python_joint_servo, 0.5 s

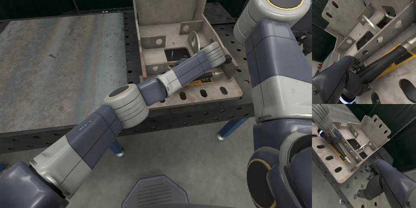R joints 17 108 89 72 -70 -107 -102, 447 -522 321, 0 0 -100, 94 34 0, 34, tips 15 13 124, 15 81 125, 7 43 74, -10 40 66, -22 39 59. L joints -41 77 -55 25 17 -83 65, 554 -222 148, -1 13 -99, -100 -7 0, 43, tips 16 -17 124, 20 -74 125, 4 -76 125, -12 -78 121, -27 -77 109. Torso joints 643. Head -9 56. Camera 105 -14 642, 55 -8 -83, -15 -99 0
right.servo_j([0.289, 1.882, 1.558, 1.264, -1.228, -1.860, -1.788])
right.gripper.move(0.034)
right.move_thumb(0.015, 0.013, 0.124)
right.move_index(0.015, 0.081, 0.125)
right.move_middle(0.007, 0.043, 0.074)
right.move_ring(-0.010, 0.040, 0.066)
right.move_little(-0.022, 0.039, 0.059)
left.servo_j([-0.715, 1.344, -0.960, 0.444, 0.289, -1.443, 1.134])
left.gripper.move(0.043)
left.move_thumb(0.016, -0.017, 0.124)
left.move_index(0.020, -0.074, 0.125)
left.move_middle(0.004, -0.076, 0.125)
left.move_ring(-0.012, -0.078, 0.121)
left.move_little(-0.027, -0.077, 0.109)
torso.move(0.643)
head.move(-0.154, 0.982)

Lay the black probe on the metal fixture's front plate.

right.servo_j([0.289, 1.883, 1.557, 1.266, -1.228, -1.861, -1.789])
right.move_thumb(0.016, 0.014, 0.124)
right.move_index(0.015, 0.080, 0.125)
right.move_little(-0.021, 0.039, 0.059)
left.servo_j([-0.734, 1.343, -0.962, 0.398, 0.283, -1.416, 1.123])
left.gripper.move(0.028)
left.move_thumb(0.015, -0.061, 0.108)
left.move_index(0.020, -0.049, 0.118)
left.move_middle(0.005, -0.062, 0.121)
left.move_ring(-0.012, -0.073, 0.121)
left.move_little(-0.027, -0.074, 0.109)
